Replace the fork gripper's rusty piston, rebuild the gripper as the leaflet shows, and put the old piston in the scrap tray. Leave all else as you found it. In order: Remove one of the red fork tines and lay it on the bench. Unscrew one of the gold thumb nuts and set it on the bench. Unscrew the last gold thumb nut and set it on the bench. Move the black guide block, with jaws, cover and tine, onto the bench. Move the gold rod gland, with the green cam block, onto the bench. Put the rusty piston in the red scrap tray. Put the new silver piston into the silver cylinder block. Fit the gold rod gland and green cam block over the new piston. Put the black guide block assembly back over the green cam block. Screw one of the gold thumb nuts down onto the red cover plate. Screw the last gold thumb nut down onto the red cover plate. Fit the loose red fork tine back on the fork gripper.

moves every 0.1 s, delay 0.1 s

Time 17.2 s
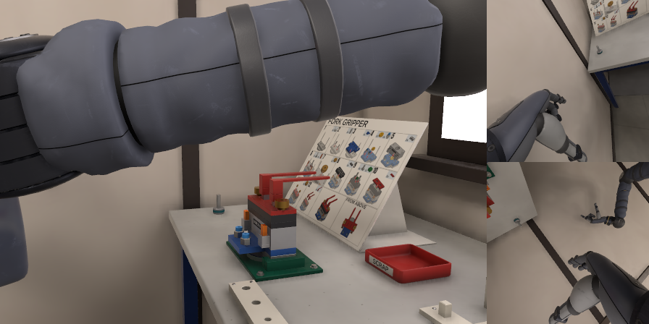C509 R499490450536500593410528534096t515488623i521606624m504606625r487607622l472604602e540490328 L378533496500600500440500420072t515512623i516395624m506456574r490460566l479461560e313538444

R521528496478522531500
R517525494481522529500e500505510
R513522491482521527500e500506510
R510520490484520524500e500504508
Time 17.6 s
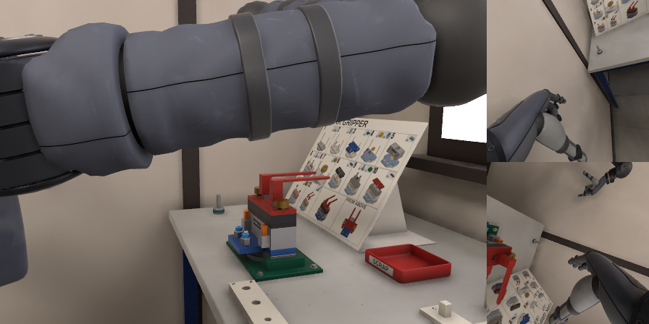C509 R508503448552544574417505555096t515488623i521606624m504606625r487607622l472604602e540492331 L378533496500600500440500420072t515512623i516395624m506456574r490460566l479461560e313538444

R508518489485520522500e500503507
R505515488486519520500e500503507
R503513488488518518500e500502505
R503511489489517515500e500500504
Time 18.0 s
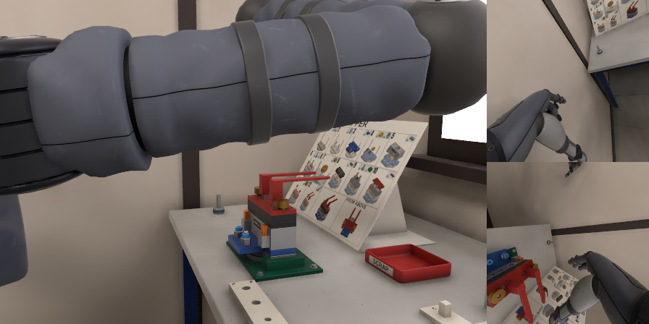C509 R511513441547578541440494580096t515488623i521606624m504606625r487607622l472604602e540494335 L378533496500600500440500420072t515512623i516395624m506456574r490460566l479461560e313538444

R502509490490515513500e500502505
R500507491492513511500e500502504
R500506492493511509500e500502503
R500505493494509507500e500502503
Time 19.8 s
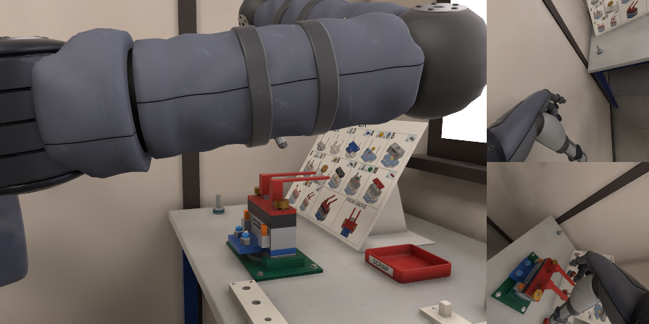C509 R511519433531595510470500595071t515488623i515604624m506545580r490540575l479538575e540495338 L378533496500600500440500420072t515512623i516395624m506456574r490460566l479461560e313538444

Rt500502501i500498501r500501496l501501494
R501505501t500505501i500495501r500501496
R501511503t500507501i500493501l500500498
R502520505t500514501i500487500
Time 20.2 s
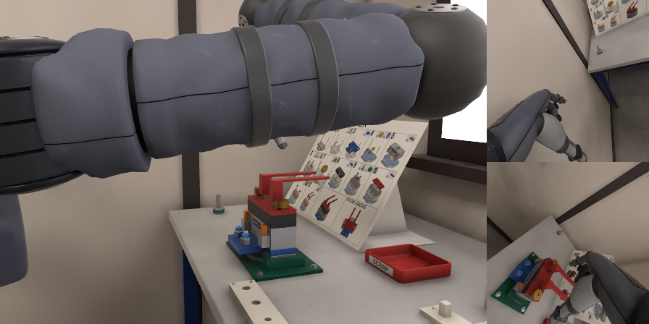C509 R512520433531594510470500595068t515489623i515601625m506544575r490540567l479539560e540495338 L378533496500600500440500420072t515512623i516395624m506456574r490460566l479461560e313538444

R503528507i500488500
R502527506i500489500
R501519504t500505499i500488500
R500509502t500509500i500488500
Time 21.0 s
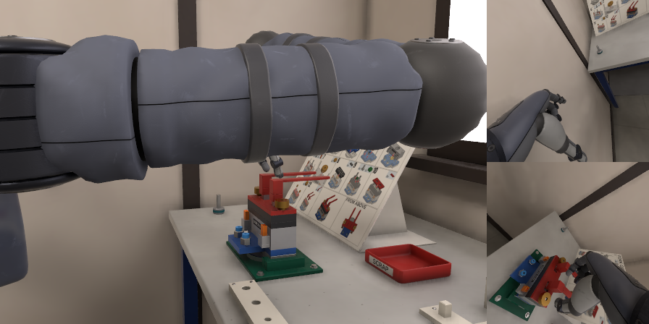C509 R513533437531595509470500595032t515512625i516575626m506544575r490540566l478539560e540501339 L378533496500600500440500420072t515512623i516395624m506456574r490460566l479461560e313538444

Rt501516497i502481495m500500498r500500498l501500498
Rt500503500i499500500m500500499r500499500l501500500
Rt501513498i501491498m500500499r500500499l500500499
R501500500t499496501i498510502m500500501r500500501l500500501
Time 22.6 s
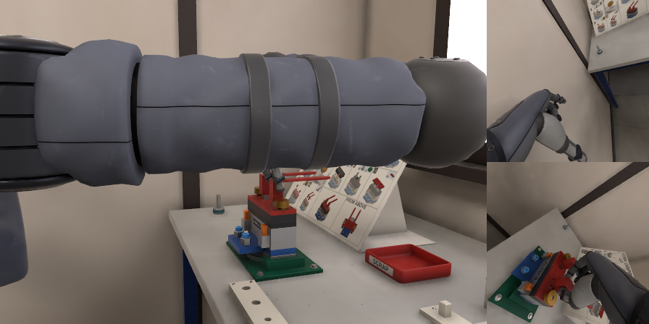C509 R515540437531595510470499595008t515531624i516564625m506543574r490540566l479539559e541505337 L378533496500600500440500420072t515512623i516395624m506456574r490460566l479461560e313538444

Rt502520492i504476492m500500497r500500497l500500498
Rt504531485i506466484l501500497
Rt504532485i506468485m500500497r500500497
Rm500500497r500500497l501501497
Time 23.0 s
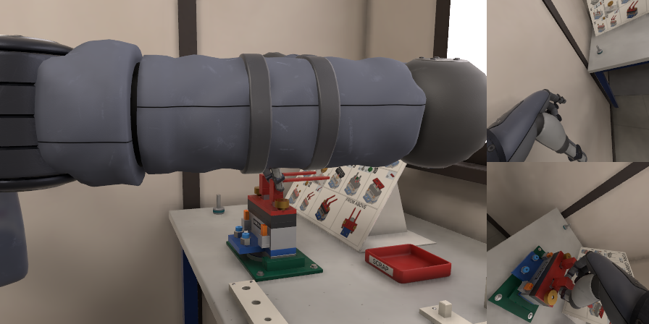C509 R515541437530595510470499595005t515533624i516562625m506544572r490540564l479539558e541505337 L378533496500600500440500420072t515512623i516395624m506456574r490460566l479461560e313538444

R500497500m500500497r500500497
R500494500m500500497r500500497l500500498
R500487500m500500497r500500497l500500498
R500478500
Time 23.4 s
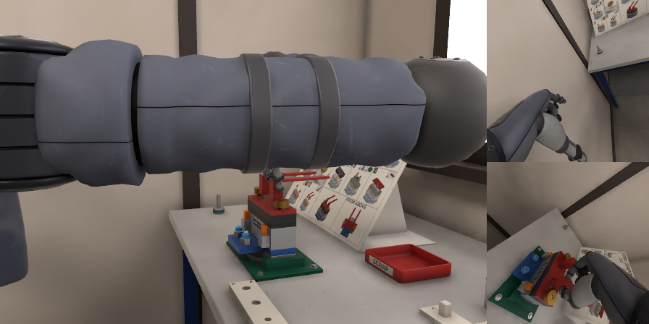C509 R515540437530595510470500595004t515534624i516562625m506544568r490540560l479540555e541505337 L378533496500600500440500420072t515512623i516395624m506456574r490460566l479461560e313538444

R502477494499501502500m500500497r500501498l500501498
R507480487498501505500
R514489480498501507500
R519501475497501509500t505532485m500501498r499501499l500501499e502501472
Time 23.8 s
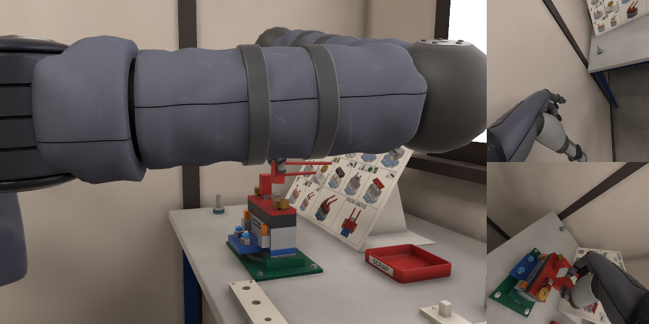C509 R516531435527596509471499596004t515534624i516562625m506544565r490541558l479541552e541502335 L377533496500600500440500420072t515512623i516395624m506456574r490460566l479461560e313538444

R519508473497501510500e501503470
R518512474497501510500
R515518479497501508500r500501499
R512524484498500506500
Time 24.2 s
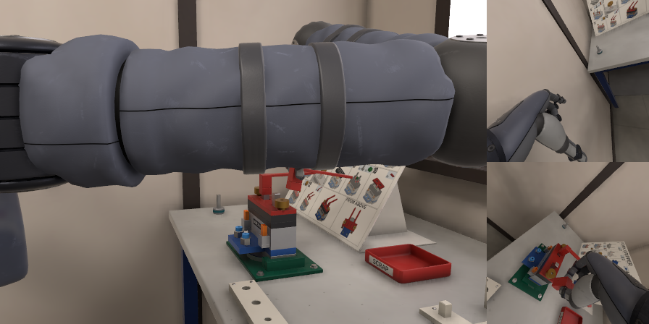C509 R524533423514599505472499596005t515534624i516562625m506545563r490541557l478541552e541503323 L378533496500600500440500420072t515512623i516395624m506456574r490460566l479461560e313538444

R510529486499500505500
R509531487499501505500
R507531490499501504500
R505532492499500503500
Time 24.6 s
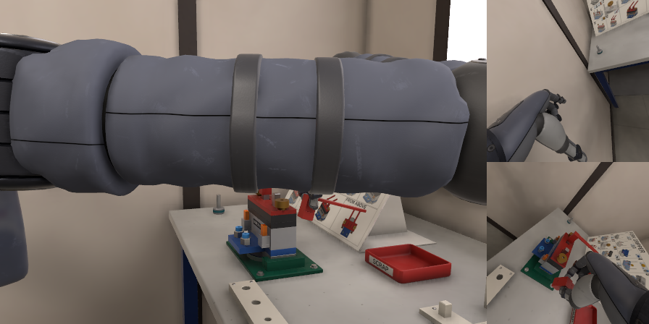C509 R528545417505600502473499596005t515534624i516562625m506545563r490542556l478542551e541508315 L378533496500600500440500420072t515512623i516395624m506456574r490460566l479461560e313538444

R504532494499500502500
R504532495499500502500
R503527495
R502521496500500501500
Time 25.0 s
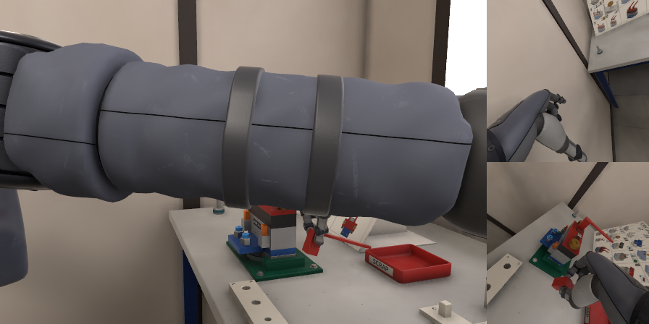C509 R530558414501600501473499596005t515534624i516562625m506545563r490542556l478542551e540513312 L378533496500600500440500420072t515512623i516395624m506456574r490460566l479461560e313538444

R501512498e500499499
Re500498499
hold
hold
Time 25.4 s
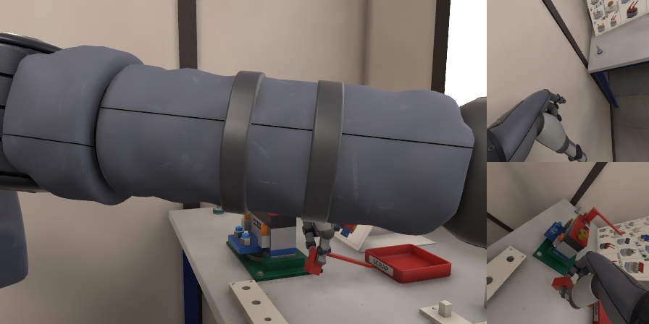C509 R531566413500600501473499596005t515534624i516562625m506545563r490542556l478542551e540514311 L378533496500600500440500420072t515512623i516395624m506456574r490460566l479461560e313538444

hold
R500503500501502498500
R499506499501503497500
R498509499501503497500
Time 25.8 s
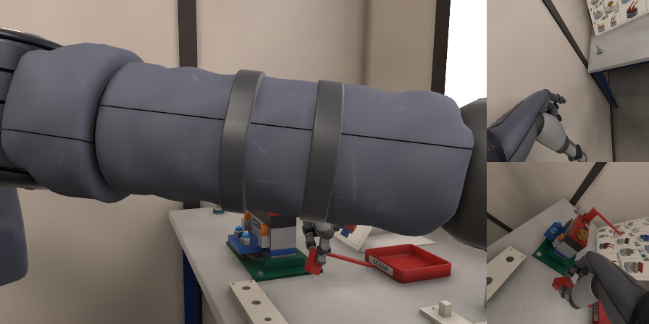C509 R531566413500600501474499596005t515534624i516562625m506545563r490542556l478542551e539514310 L378533496500600500440500420072t515512623i516395624m506456574r490460566l479461560e313538444

R498511500501502497500t504524490i504476490r500501499
R499509500501501498500t501509498i501491498r500501500
Rt500499500i499501500r500499500
R500500499t500498500i498502500r500499500
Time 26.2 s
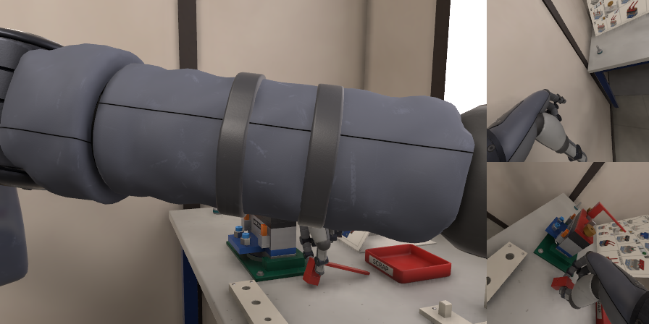C509 R530570413505600502477499597005t515534624i519562625m506545563r490542556l478542551e539515309 L378533496500600500440500420072t515512623i516395624m506456574r490460566l479461560e313538444

Rt500497500i499503500
Rt500496500i500503500
R500500500t500489500i499510500m500499505r500500503l500499501
Ri499507500m500498507r500499503l501498506
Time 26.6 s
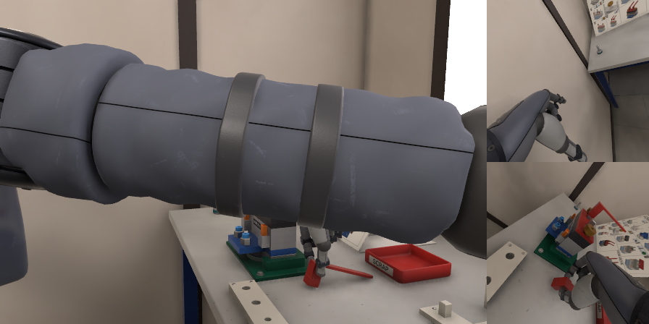C509 R530570413505600503477498597010t515530624i516566626m506545563r490542556l478542551e539515309 L378533496500600500440500420072t515512623i516395624m506456574r490460566l479461560e313538444

Rm500498508r500499507
Rm500500506l500499503
R500499500m500501504l500500502
R500496500r500500502l500500502
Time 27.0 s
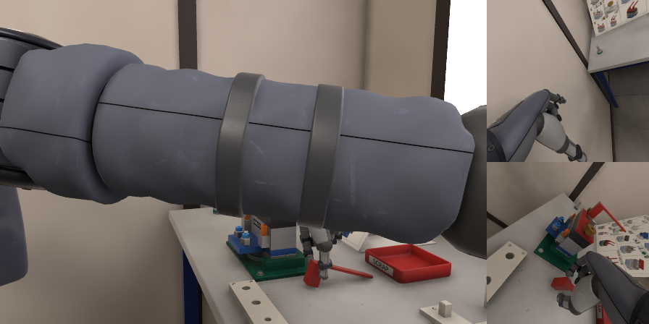C509 R530570413505600503477498597022t515520624i515573626m506543571r490540563l479539557e539515309 L378533496500600500440500420072t515512623i516395624m506456574r490460566l479461560e313538444

R500491500r500500502
R500485500m500500501r500500502
R499481500500502500500l500500501
R498482502500506500500
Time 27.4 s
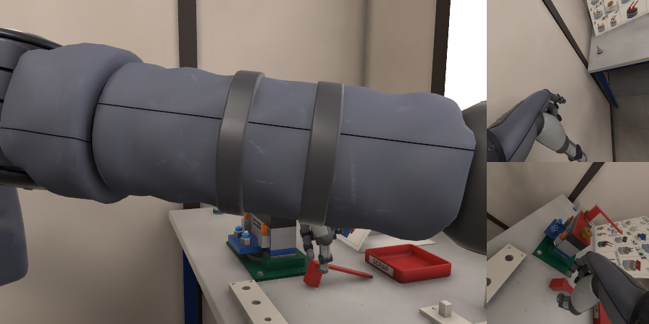C509 R530568413505600503477499597023t515520624i515573626m506544573r490540565l478539559e539514309 L378533496500600500440500420072t515512623i516395624m506456574r490460566l479461560e313538444

R497484504500511500500t500501500i500498499
R496487505500515501500i500499500
R495490506500517501500t500500501
R495491506500518501500t500505499i500495499m500500499
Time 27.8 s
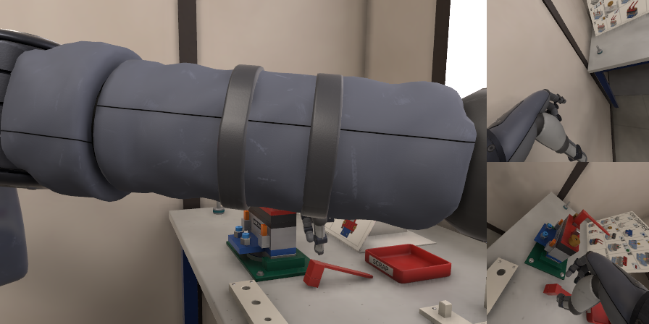C509 R529560414505600502493498600022t515521624i515572625m506543574r490540566l478539559e540512310 L378533496500600500440500420072t515512623i516395624m506456574r490460566l479461560e313538444

R495491507501519501500t500500501i499500500m500500501e502496510
R495491506501519501500t500501500
R495491506500518500500i500501500m500500501
R494491506500518500500
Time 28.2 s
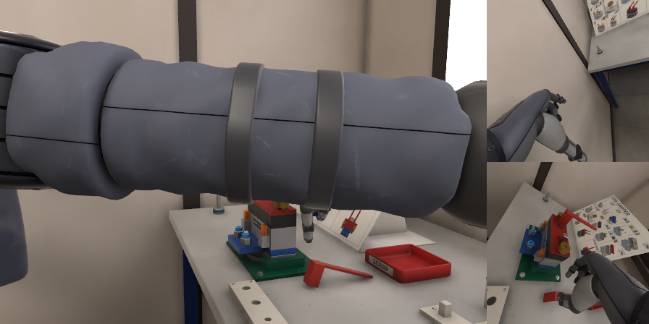C509 R527556416504600502517498598020t515522624i515570625m506543574r490540566l478539559e540511314 L378533496500600500440500420072t515512623i516395624m506456574r490460566l479461560e313538444

R495491506500519501500t500502500i500499500
R495491506500519501500t500501500
R495491507500518501500t500501500i500501501
R495491506500518501500t500506499i500495499m500500499
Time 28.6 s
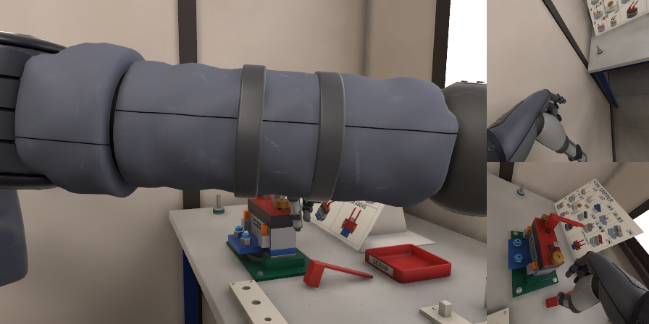C509 R525552419503600501547498588019t515523624i515571625m506543575r490540566l478539559e541511322 L378533496500600500440500420072t515512623i516395624m506456574r490460566l479461560e313538444

R495491506500519501500t500502500i500499500
R495491506500518500500t500499500i500499500e499493526
R495492506500518500500t500499500i500501500
R495491506500518501500t500499500m500500501
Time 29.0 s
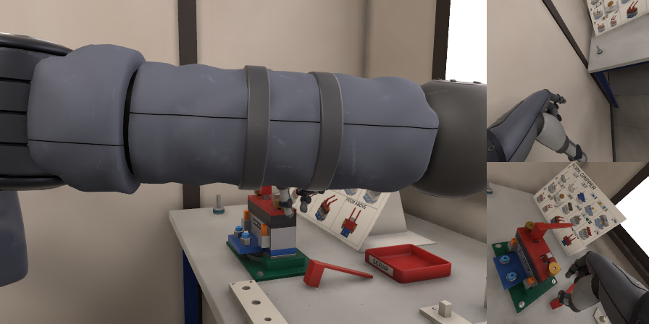C509 R523548422502600500570498571016t515526624i515570625m507543574r490540566l478539559e541509332 L378533496500600500440500420072t515512623i516395624m506456574r490460566l479461560e313538444

R494491506500518501500t500501500i500499500
R494492506499519501500t500505499i500495499m500500499r500500499l501500499
R495492506499518501500t500501500i500499500m499500500r500500501l501500500
R495494506500517500500t500506499i500495499m500500499r500500499e494490524
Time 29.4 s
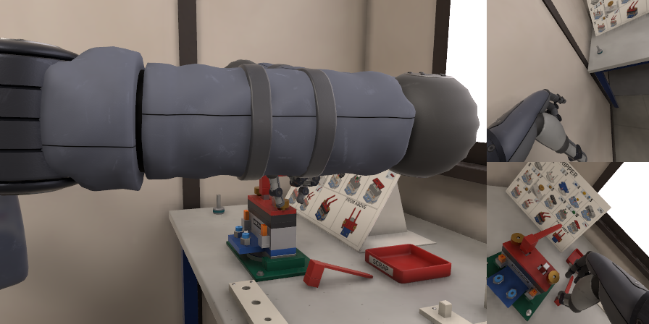C509 R520544424500600500587500549015t515526624i515569625m507543574r490540566l478539559e539508343 L378533496500600500440500420072t515512623i516395624m506456574r490460566l479461560e313538445

R496499505500515500500t500498501i500502501m500500501r500500501e495485518 Le501500499
R498508503500508500500e497487509
R500514501500502500500e499494502
R501510499t500498500e500497499
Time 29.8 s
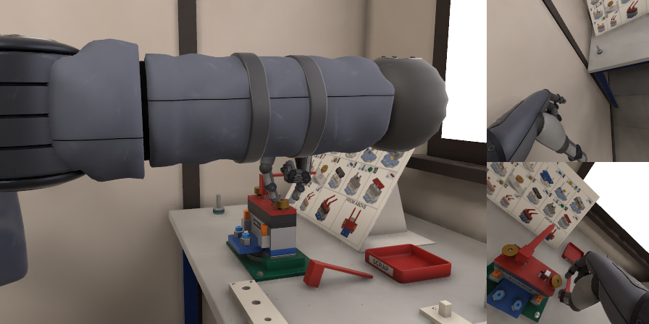C509 R518544427500600500595500530014t515527624i515568625m506543574r490540566l479539559e537503351 L378534496500600500440500420072t515512623i516395624m506456574r490460566l479461560e313538444

hold
hold
hold
hold
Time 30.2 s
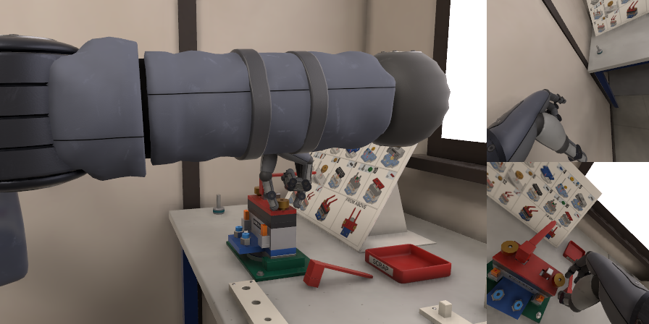C509 R519547426500600500595500530016t515525624i515569626m506543574r490540566l479539559e537502350 L378533496500600500440500420072t515512623i516395624m506456574r490460566l479461560e313538444

R492500495e499494501
R486500491e498488502
R489499501500501500500e498491506
R496499514
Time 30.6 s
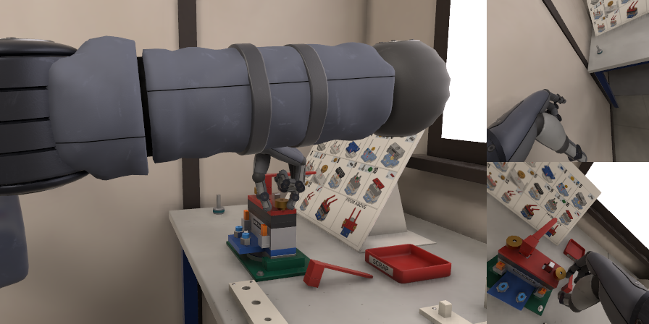C509 R515547425500600500595500530016t515525624i515569626m506543574r490540566l479539559e537500350 L378533496500600500440500420072t515512623i516395624m506456574r490460566l479461560e313538444

R497501520i500499500
R496500523
R505500520i501493499
R516500511i501492499
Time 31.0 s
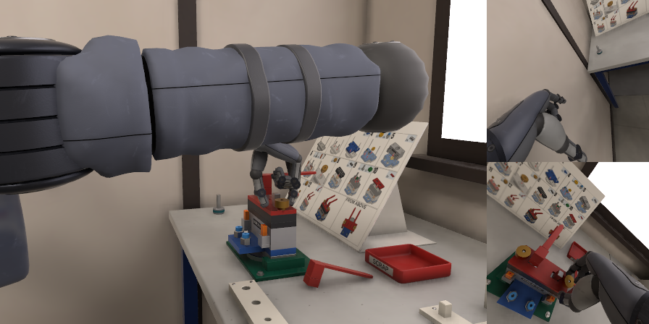C509 R515547433500600500596500529017t515525624i515572626m506543574r490540566l479539559e535499357 L378533496500600500440500420072t515512623i516395624m506456574r490460566l479461560e313538444

R518500495i500497499
R514500483i500500499
R511500480i500501500
R509501481t493506499
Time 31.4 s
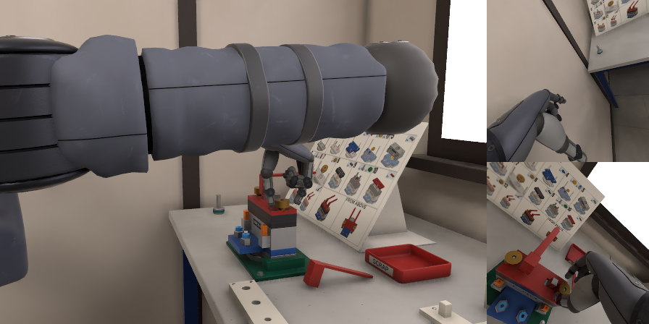C509 R520547431500600500596500529022t520519625i515567625m506543574r490540566l479539559e536500354 L377533496500600500440500420072t515512623i516395624m506456574r490460566l479461560e313538444

R493500483t494509499e503497490
R475500488e499495503
R477500502t501501500
R490500515
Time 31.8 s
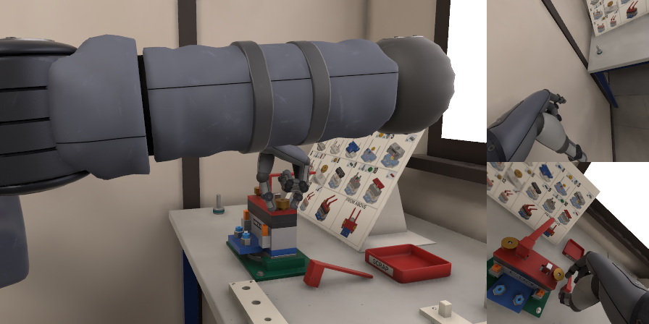C509 R516547424500600501596500529014t513527624i515568625m506543574r490540566l479539559e538499350 L378533495500600500440500420072t515512623i516395624m506456574r490460566l479461560e313538444

R497500520
R497500524
R505500520500498501500t500499500i502493499 L499501501
R515500511i501492499 L497501501
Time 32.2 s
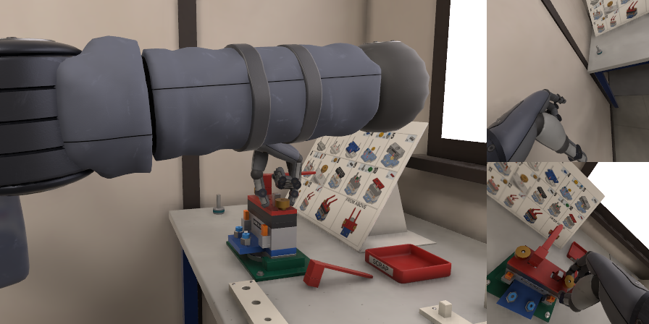C509 R515547433500600500596500529017t515526624i515572626m506543574r490540566l479539559e535499357 L378533496500600500440500420072t515512623i516395624m506456574r490460566l479461560e313538445

R518499495i500497500
R514500483i499500500 L502499498
R512500480i500501500 L502499499
R509501481t494506499i500501500
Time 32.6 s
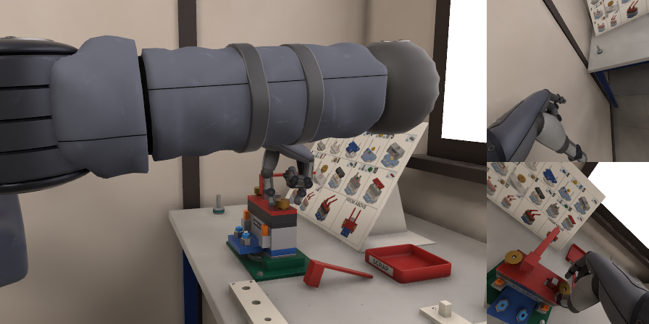C509 R520547431499600500595501530022t519519625i515568625m506543574r490540566l479539559e536500353 L377534496500600500440500420072t515512623i516395624m506456574r490460566l479461560e313539444

R492501484t495509499e502496492
R474500489e498497506 L501500500
R478499502t501501500e496498513
R491500514t501499500
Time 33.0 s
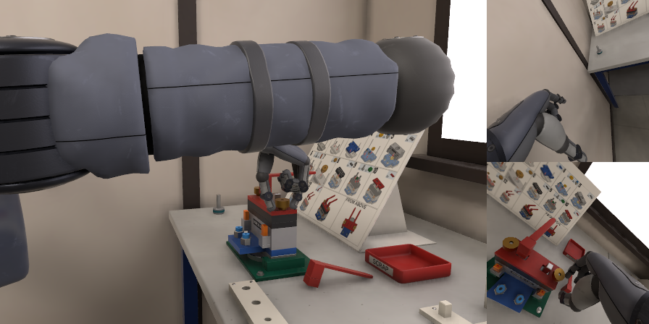C509 R515547425500600500595500530014t514526624i515568625m506543574r490540566l479539559e538499350 L378533496500600500440500420072t515512623i516395624m506456574r490460566l479461560e313538444

R497500520
R496500524
R504501520i502493499
R515500511i501492499 L497501501
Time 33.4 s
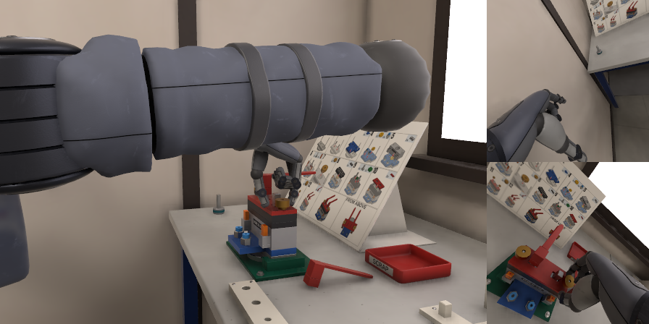C509 R515547433499600500596501530017t514525624i515572626m506543574r490540566l479539559e535499357 L378533496500600500440500420072t515512623i516395624m506456574r490460566l479461560e313538444

R518499495i500497500
R514500483i499500500 L502499498
R512500480i500501500 L502499499
R510500481
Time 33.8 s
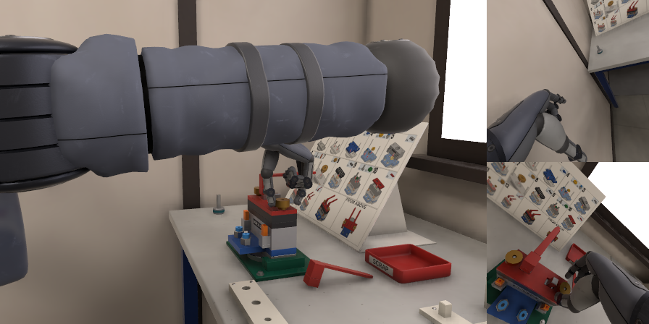C509 R520547430499600500595501530022t519519625i515568625m506543574r490540566l479539559e536499353 L377534496500600500440500420072t515512623i516395624m506456574r490460566l479461560e313539444

R493500484t495508499
R474501489t499505499e498498506
R477500502t500501500e496496513
R491499514
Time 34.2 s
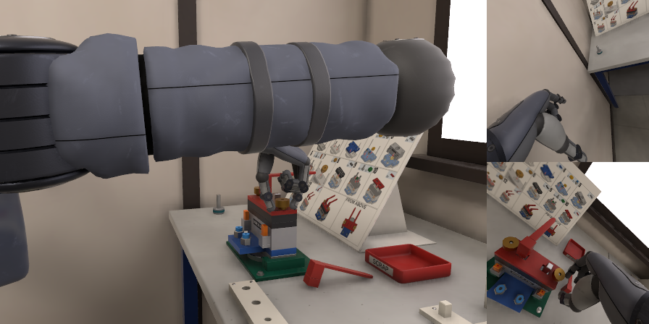C509 R515547425500600500595500530015t514526624i515568625m506543574r490540566l479539559e538500350 L378533496500600500440500420072t515512623i516395624m506456574r490460566l479461560e313538444

R497500520t501499500
R497500524
R505500520i502492499 L499501501
R515499511i501492499 L497501501
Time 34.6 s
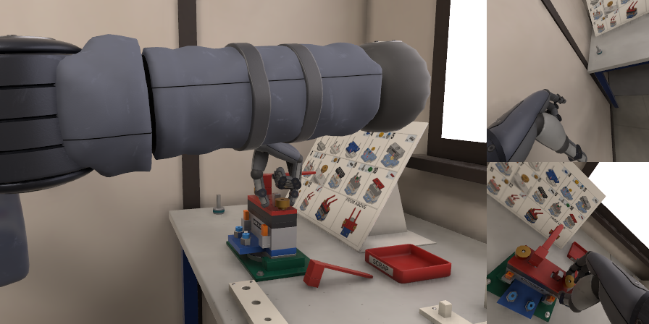C509 R515547433499600500596501529017t515525624i515572626m506543574r490540566l479539559e535499357 L378533496500600500440500420072t515512623i516395624m506456574r490460566l479461560e313538444

R517499496i500498500
R514500483 L502499498
R512501479t498501500 L502499499
R510501480t494505499i500501500
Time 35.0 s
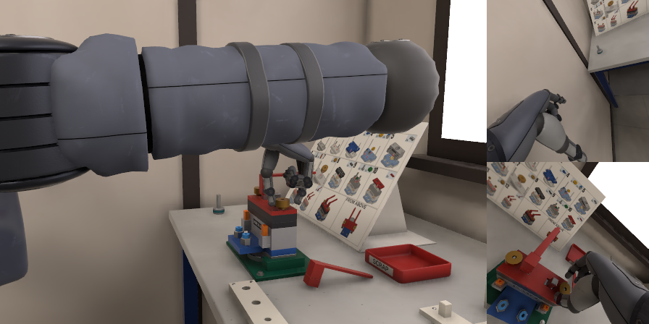C509 R520546431499600500595501530022t520519625i515568625m506543574r490540566l479539559e536499353 L377534496500600500440500420072t515512623i516395624m506456574r490460566l479461560e313539444

R493501484t495509499e502497492
R474501489
R477499502t500501500
R490499514
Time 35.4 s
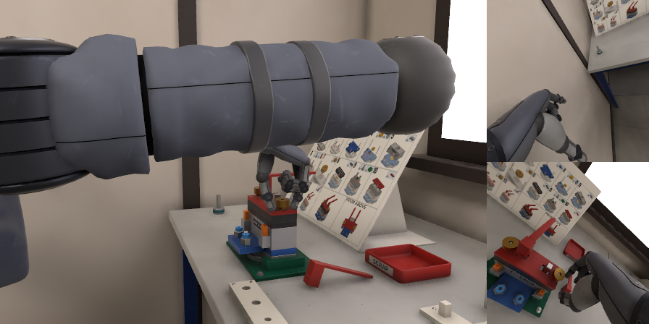C509 R516547424500600500595500530014t514527624i515569625m506543574r490540566l479539559e538499349 L378533496500600500440500420072t515512623i516395624m506456574r490460566l479461560e313538444

R497500520
R497500523t501499500i501496500
R505501520i502492499
R515500512i501491499 L497501501
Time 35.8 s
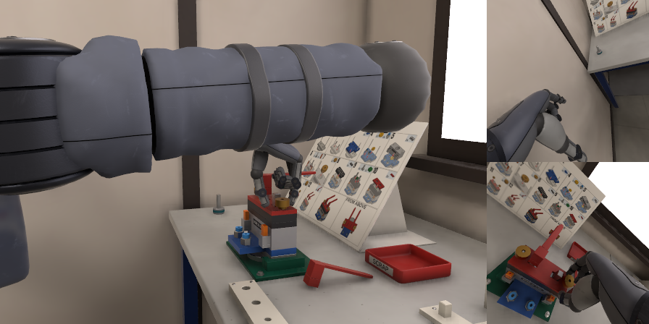C509 R515547432499600500596501529017t515525624i515573626m506543574r490540566l479539559e535499356 L378533496500600500440500420072t515512623i516395624m506456574r490460566l479461560e313538444

R518499496i500497499
R514500483i499500500 L502499498
R512500479
R510501480t494505499e506497480
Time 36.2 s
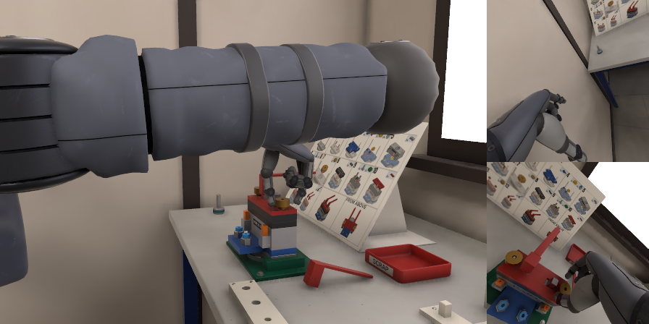C509 R520547431499600500595501530021t520519625i515567625m506543574r490540566l479539559e536500353 L377534496500600500440500420072t515512623i516395624m506456574r490460566l479461560e313538444

R493501484t494509499i500501500
R474500489
R477500502t500501500
R490500514
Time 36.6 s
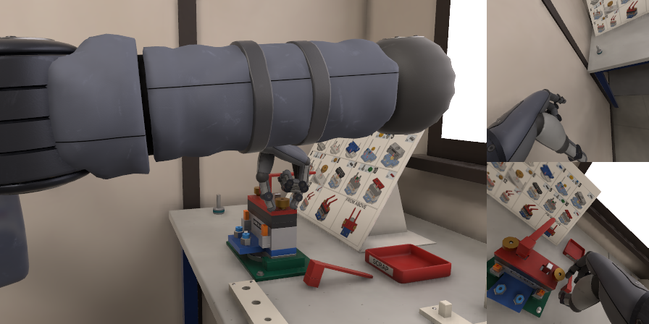C509 R516547425500600500595500530014t513527624i515568625m506543574r490540566l479539559e538499349 L378533495500600500440500420072t515512623i516395624m506456574r490460566l479461560e313538444

R497500520
R496500523t501499500i501496500
R500500517i502492499
R506500507i502491499 L497501501
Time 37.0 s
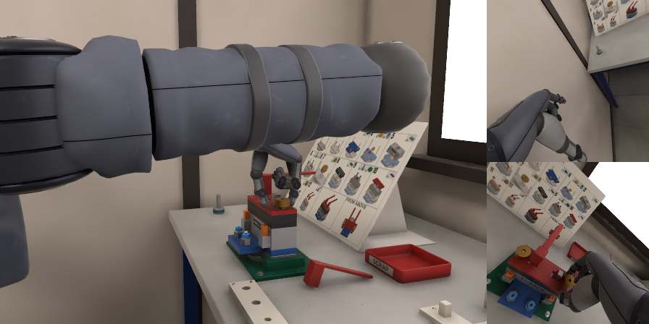C509 R515547432499600500596501529018t515525624i514573626m506543574r490540566l479539559e535499357 L378533496500600500440500420072t515512623i516395624m506456574r490460566l479461560e313538444

R507499500 L499499499
R505500497i499500500
L502500500
hold
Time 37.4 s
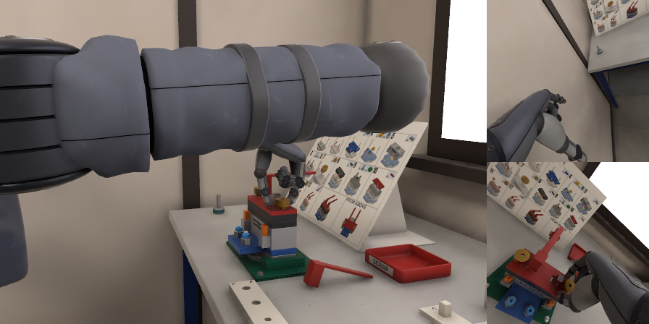C509 R517547433499600500595501530015t515525624i515567625m506543574r490540566l479539559e535499356 L378533495500600500440500420072t515512623i516395624m506456574r490460566l479461560e313538444

Ri500501500
hold
hold
R506500504
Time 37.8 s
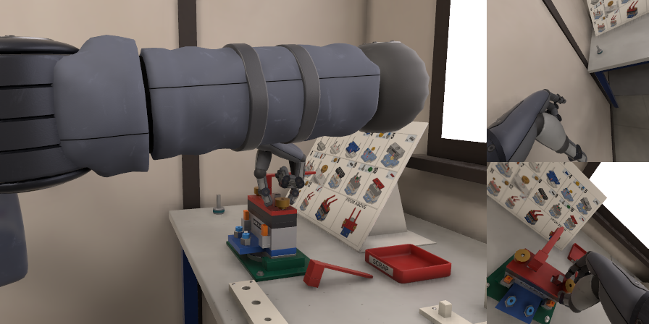C509 R517547433499600500595500530015t515525624i515568625m506543574r490540566l479539559e535499356 L378534496500600500440500420072t515512623i516395624m506456574r490460566l479461560e313538444

R510500505
R510500496
R509500485
R511500480e507497479
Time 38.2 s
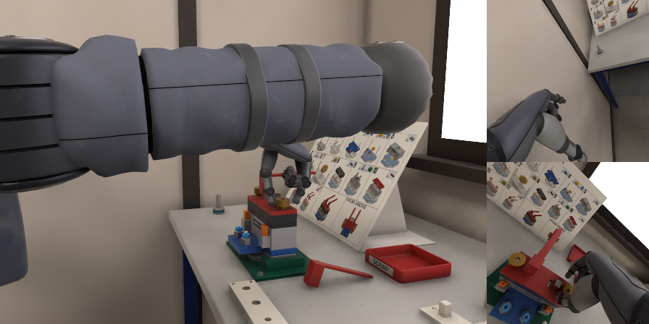C509 R520547433499600500595501530019t519522625i515568625m506543574r490540566l479539559e536500355 L377534496500600500440500420072t515512623i516395624m506456574r490460566l479461560e313538444

R511500480t494506499
R494500483t494509499 L501499499
R474500489
R477500502t500501500
